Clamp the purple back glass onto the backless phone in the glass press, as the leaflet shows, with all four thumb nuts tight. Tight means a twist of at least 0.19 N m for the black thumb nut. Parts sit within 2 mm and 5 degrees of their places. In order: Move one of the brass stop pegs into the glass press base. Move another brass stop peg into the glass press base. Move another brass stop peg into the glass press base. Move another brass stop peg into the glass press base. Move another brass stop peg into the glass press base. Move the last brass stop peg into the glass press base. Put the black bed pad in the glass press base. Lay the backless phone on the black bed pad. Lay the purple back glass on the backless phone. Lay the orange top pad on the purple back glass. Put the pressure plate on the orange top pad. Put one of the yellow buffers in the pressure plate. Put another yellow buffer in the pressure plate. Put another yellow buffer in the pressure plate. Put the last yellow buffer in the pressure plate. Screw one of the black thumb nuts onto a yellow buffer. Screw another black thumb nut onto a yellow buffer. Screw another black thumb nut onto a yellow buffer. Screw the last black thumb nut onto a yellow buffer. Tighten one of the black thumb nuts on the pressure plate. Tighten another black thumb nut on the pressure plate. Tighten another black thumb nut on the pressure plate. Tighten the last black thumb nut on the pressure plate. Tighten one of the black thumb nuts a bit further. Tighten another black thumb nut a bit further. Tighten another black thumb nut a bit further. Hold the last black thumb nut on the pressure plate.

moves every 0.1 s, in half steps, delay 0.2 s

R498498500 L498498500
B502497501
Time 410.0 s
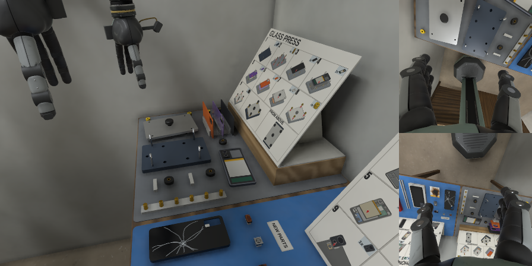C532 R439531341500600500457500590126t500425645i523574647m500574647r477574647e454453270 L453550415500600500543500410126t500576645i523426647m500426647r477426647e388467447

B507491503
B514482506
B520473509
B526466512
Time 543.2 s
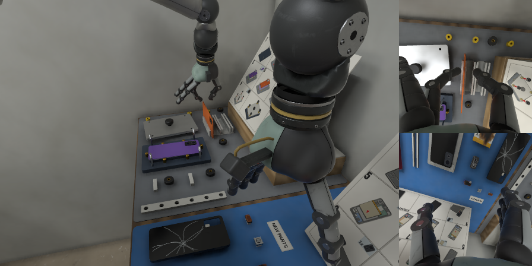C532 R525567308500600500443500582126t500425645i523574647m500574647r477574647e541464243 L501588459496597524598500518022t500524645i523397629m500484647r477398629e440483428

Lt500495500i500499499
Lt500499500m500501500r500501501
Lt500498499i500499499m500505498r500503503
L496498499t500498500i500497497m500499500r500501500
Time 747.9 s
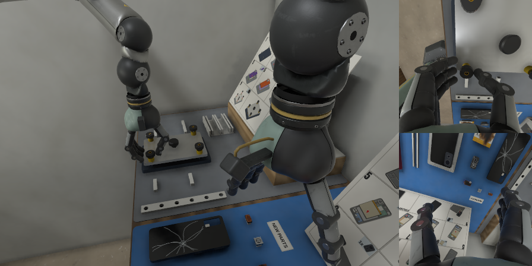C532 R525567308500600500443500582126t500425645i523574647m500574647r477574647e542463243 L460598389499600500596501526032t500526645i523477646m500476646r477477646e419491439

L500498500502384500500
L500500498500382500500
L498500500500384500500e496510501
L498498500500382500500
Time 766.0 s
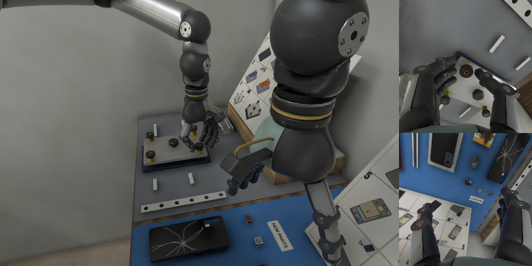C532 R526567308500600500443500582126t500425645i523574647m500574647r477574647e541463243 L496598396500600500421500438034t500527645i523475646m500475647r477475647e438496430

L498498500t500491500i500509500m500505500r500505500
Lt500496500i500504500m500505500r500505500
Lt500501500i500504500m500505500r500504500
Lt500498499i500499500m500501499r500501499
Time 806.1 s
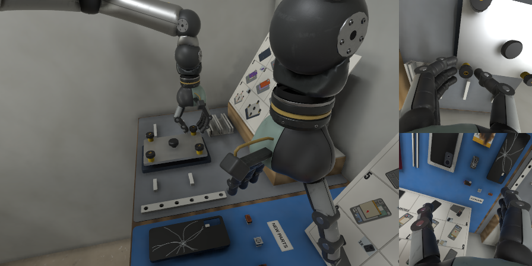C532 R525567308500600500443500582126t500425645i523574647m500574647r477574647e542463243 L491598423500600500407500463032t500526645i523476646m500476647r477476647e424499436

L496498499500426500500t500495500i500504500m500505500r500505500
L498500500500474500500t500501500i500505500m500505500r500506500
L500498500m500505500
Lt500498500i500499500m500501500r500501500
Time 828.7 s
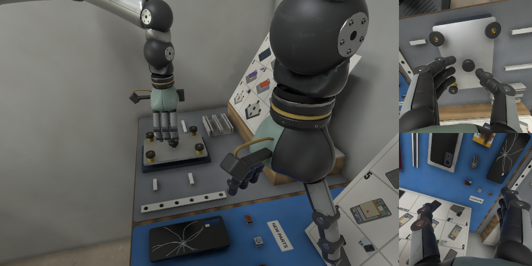C532 R526567308500600500443500582126t500425645i523574647m500574647r477574647e541463243 L473591403500600501492499600038t500529645i523473647m500473647r477473646e417491439

L470500469500388500500e498506502
L470500469498388500500e494514501
L470498467498386500500e500498500
L470498469500388500500e506490499
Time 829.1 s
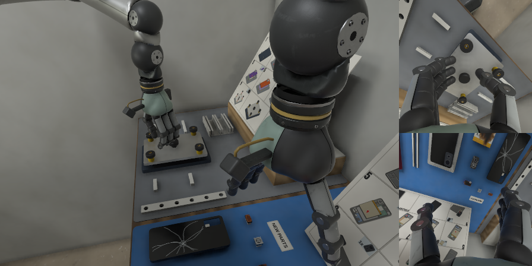C532 R525567308500600500443500582126t500425645i523574647m500574647r477574647e541463243 L468591397500600501427499568038t500529645i523473647m500473647r477473646e416492439

L477502474500410500500e504502499
L485506482500440500500e502508500
L492506490500468500500
L497502497500488500500
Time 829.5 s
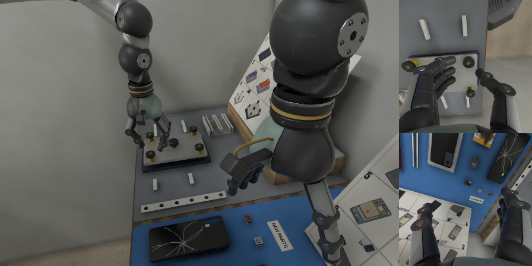C532 R525567308500600500443500582126t500425645i523574647m500574647r477574647e541463243 L462591391500600500400500491038t500529645i523473647m500473647r477473646e415491440

hold
L498498500
hold
L497508497500488500500
L495522495500472500500t500499500m500501500
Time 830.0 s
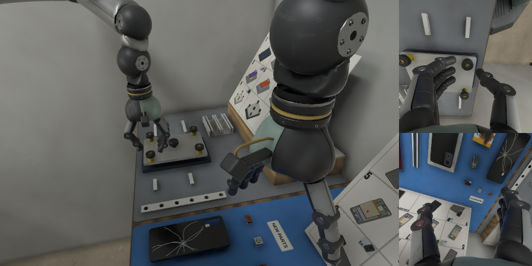C532 R525567308500600500443500582126t500425645i523574647m500574647r477574647e542463243 L461592390500600500402500482038t500529645i523473647m500473647r477473646e416492439

L493526492500464500500t500498500i500501500
L495522495500460500500t500494499i500503500m500503500r500502500
L498514498500470500500t500498500i500502500m500502500r500501500
L498508500t500498500i500501500
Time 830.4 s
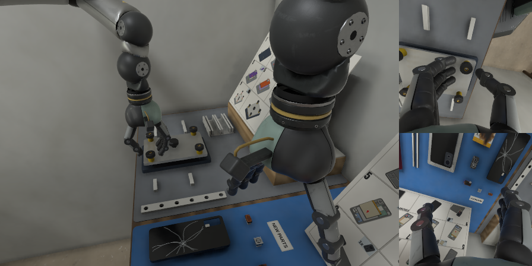C532 R525567308500600500443500582126t500425645i523574647m500574647r477574647e542463243 L460596389500600500406500465037t500528645i523473647m500473647r477473646e416495439

L498504498t500492498i500504499m500505499r500504499
Lt500498500i500502500m500502500r500501500
Lt500496500i500505500m500505500r500504500
Lt500495501i500507501m500507501r500506501
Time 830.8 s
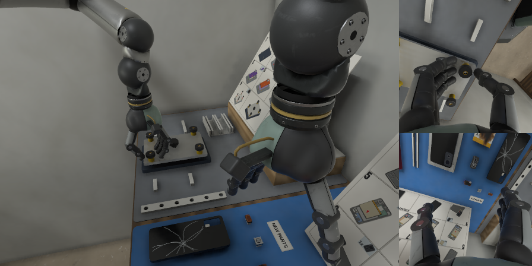C532 R525567308500600500443500582126t500425645i523574647m500574647r477574647e542463243 L460598389500600500412499453031t500525645i523476646m500475647r477474646e416497439

Lt500491500i500510500m500510500r500510500
Lt500496500i500507500m500506500r500511500
Lt500502500i500506500m500501499r500505500
L498500500t500502499i500504500r500505500
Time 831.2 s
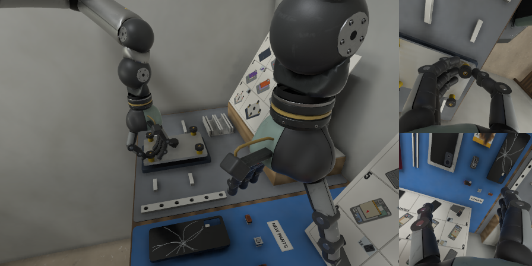C532 R525567308500600500443500582126t500425645i523574647m500574647r477574647e542463243 L460598389500600500411499454022t500520645i523482647m500481648r477480647e416497439

Lt500493497i500502499m500506498r500501499
Lt500482494i500506497m500511497r500506498
Lt500474489i500510495m500516495r500510496
Lt500474488i500510496m500517494r500510496
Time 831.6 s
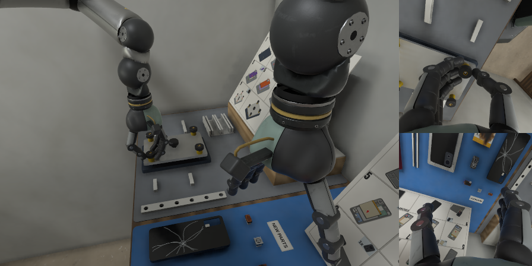C532 R526567308500600500443500582126t500425645i523574647m500574647r477574647e542463243 L460598389500600500411500454023t500522645i523488647m500481647r477487646e416498439

Lm500519493
L503498503500522498500t500477489m500521492
L507500504500558498500m500522492e504492501
L507500504500582498500t500478490e509488498
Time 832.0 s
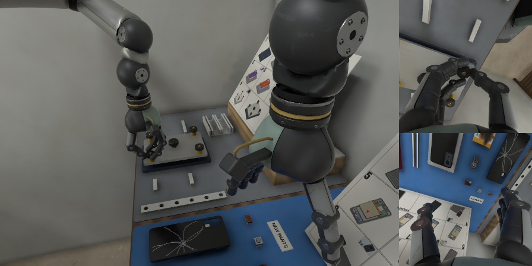C532 R525567308500600500443500582126t500425645i523574647m500574647r477574647e542463243 L460599389499600500411499454019t500516644i523498642m500479648r477497642e416498439

L508498502500590498500e509488498
L508498502500590500500e506490501
L508498502500592500500e509492498
L506500499500590500500e508490500
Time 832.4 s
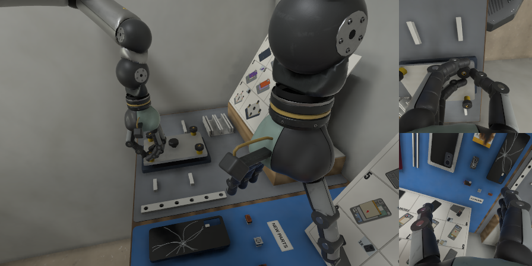C532 R525567308500600500443500582126t500425645i523574647m500574647r477574647e541463243 L460599389500600500400500505018t500516644i523499642m500479647r477498642e416496439

L507498497500590498500
L507500497500592498500
L505500495500590500500
L505498495500590500500e513488499
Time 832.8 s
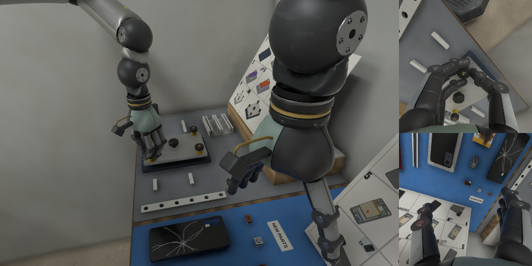C532 R525567308500600500443500582126t500425645i523574647m500574647r477574647e542463244 L460599390500600500425500566018t500516644i523499642m500479648r477498642e417494439

L503498495498590500500
L503498495500590500500
L502500492500590500500e515488495
Re502502502 L500500492500592500500e513486497
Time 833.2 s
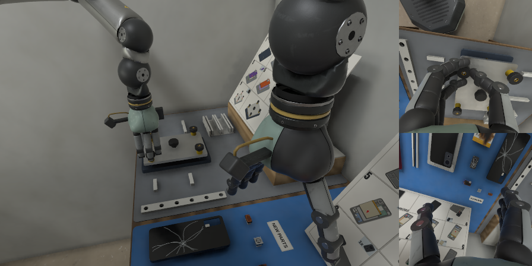C532 R525567308500600500443500582126t500425645i523574647m500574647r477574647e541463243 L460599390499600500482500598018t500516644i523499642m500479648r477498642e418492439

Re502504502 L500498492500594500500e511490496
L497498493500592500500e511490496
L497500493500592500500
L495498493500590500500
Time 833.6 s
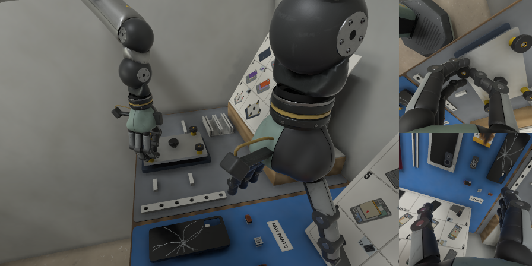C532 R526567308500600500443500582126t500425645i523574647m500574647r477574647e542463243 L461599390499600500547500588018t500516644i523499642m500479648r477498642e420490438

L495498495500592500500
L495500495500578500500e507492497
L493500496500554500500
L493498496500538502500
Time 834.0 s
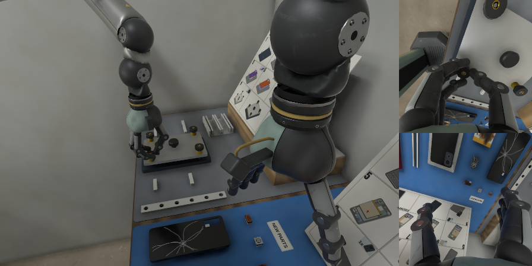C532 R526567308500600500443500582126t500425645i523574647m500574647r477574647e541464243 L461599390500600500592500540018t500515644i523499642m500479648r477498642e421488438

L493500496500532502500
L492500498500532500500
L490500498500532500500
L490500498500532500500
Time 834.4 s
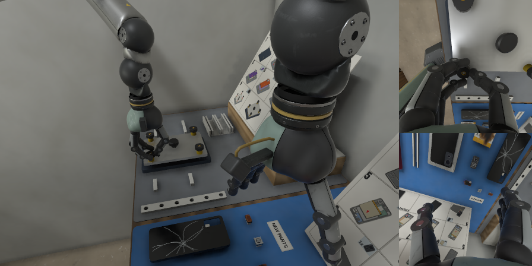C532 R526567308500600500443500582126t500425645i523574647m500574647r477574647e541464243 L461599389500600500599500512019t500515644i523499642m500479648r477498642e422487437

L490500498500532500500
L498498500500500500500
hold
Lt500480490m500524491
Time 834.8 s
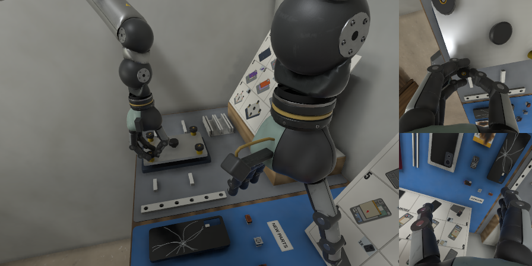C532 R526567308500600500443500582126t500425645i523574647m500574647r477574647e541464243 L461599389500600500599500487019t500515644i523499642m500479648r477498642e422486437

hold
hold
L494500499500508500500
L490500498500536500500
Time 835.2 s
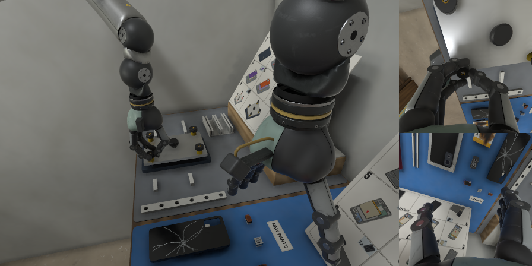C532 R526567308500600500443500582126t500425645i523574647m500574647r477574647e541464243 L461599389500600500600500493019t500515644i523499642m500478648r477498642e422487437

L484500497500568498500e489508504
L484500497500584500500e484514507
L485500495500586502500e491506504
L485500495500588502500e500498500
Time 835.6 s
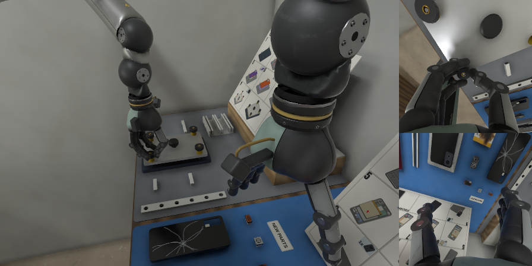C532 R526567308500600500443500582126t500425645i523574647m500574647r477574647e541464243 L461599390501600500592499461018t500515644i523499642m500479648r477499641e421487438

L484498497500588502500t500479490m500524491r500496502e502494498
L489500502500588500500e502492498
L491502504500580500500e500498500
L490502506500552500500e496508501
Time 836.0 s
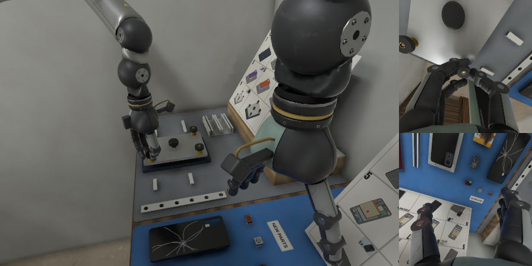C532 R526567307500600500443500582126t500425645i523574647m500574647r477574647e541464243 L461599388500600499551499414019t500516645i523499642m500479648r477498642e421487438

L487502503r500501500
hold
hold
L496498501500500500500
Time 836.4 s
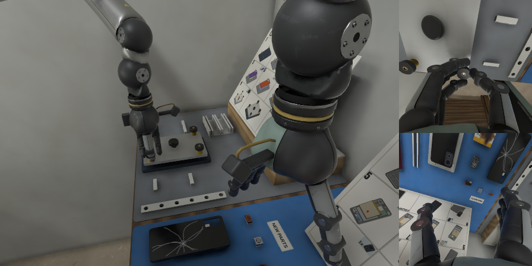C532 R526567308500600500443500582126t500425645i523574647m500574647r477574647e541464243 L461599389501600499524499403019t500516645i523499642m500479648r477499642e421487438

hold
L496500501
hold
L498498500500500500500
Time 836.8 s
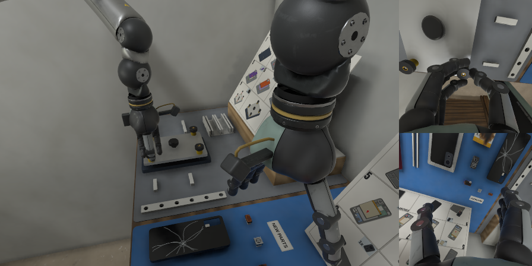C532 R526567308500600500443500582126t500425645i523574647m500574647r477574647e541464243 L461599389501600499524499403019t500516645i523499642m500479648r477499642e421487438

hold
hold
hold
L498498500500500500500
hold
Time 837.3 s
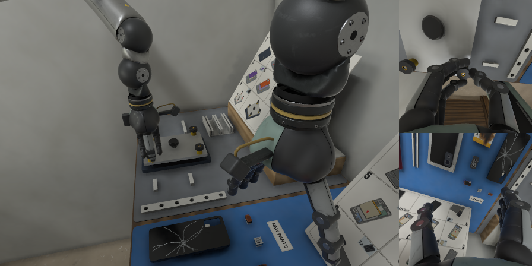C532 R525567308500600500443500582126t500425645i523574647m500574647r477574647e541464243 L461599389501600499525499403019t500515644i523499642m500479648r477498642e421487438

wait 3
Lt500489495m500514495
Lt500499500m500502500
Lt500501500i500499500m500499500r500499500
hold
Lt500501499i500498500r500498500
